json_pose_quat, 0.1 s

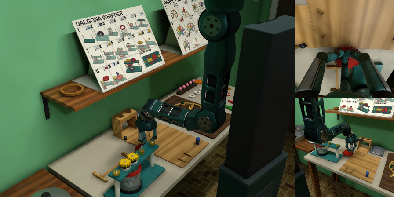R 404 27 852, 4 -6 -100, -96 29 -5, 0, tips 0 -11 152, 6 4 152, -4 3 151. Base. Camera -525 797 1698, 68 -57 -45, -64 -77 0
{"arm": {"position": [0.404, 0.027, 0.852], "rotation": [0.002, 0.596, -0.802, 0.034], "gripper": 0.000, "thumb": [0.000, -0.011, 0.152], "index": [0.006, 0.004, 0.152], "middle": [-0.004, 0.003, 0.151]}, "base": [0.000, 0.000, 0.000]}

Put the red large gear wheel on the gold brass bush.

{"arm": {"position": [0.403, 0.022, 0.853], "rotation": [0.000, 0.553, -0.833, 0.029], "gripper": 0.004, "thumb": [0.000, 0.005, 0.143], "index": [-0.012, -0.007, 0.138], "middle": [0.010, -0.006, 0.140]}}
